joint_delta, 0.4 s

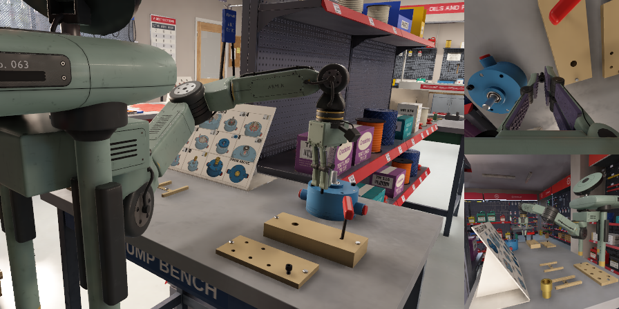R joints -24 116 77 92 -117 -100 -144, 661 -228 133, 0 0 -100, -94 34 0, 10. Torso joints 594. Base. Camera -161 -561 399, 78 58 -24, 61 -79 3

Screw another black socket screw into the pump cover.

R524517542438496513377490
